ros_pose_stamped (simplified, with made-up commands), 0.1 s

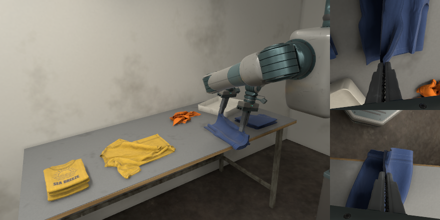R 466 -15 67, -1 29 -96, -3 96 29, 3. L 709 -64 95, 22 17 -96, -3 99 17, 3. Base. Camera -430 899 665, 85 -40 -34, -45 -89 -8
right_pose: {position: {x: 0.4661, y: -0.0146, z: 0.0666}, orientation: {x: 0.013, y: -0.989, z: -0.144, w: 0.001}}
right_gripper: {position: 0.0031}
left_pose: {position: {x: 0.7087, y: -0.0641, z: 0.0947}, orientation: {x: -0.006, y: 0.990, z: 0.086, w: 0.114}}
left_gripper: {position: 0.0028}
base: {forward: 0.0000, left: 0.0000, turn_left: 0.000}

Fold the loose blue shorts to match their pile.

right_pose: {position: {x: 0.4662, y: -0.0224, z: 0.0537}, orientation: {x: 0.013, y: -0.988, z: -0.154, w: 0.001}}
right_gripper: {position: 0.0003}
left_pose: {position: {x: 0.7094, y: -0.0763, z: 0.0733}, orientation: {x: -0.003, y: 0.988, z: 0.091, w: 0.123}}
left_gripper: {position: 0.0041}
base: {forward: -0.0002, left: 0.0000, turn_left: 0.000}
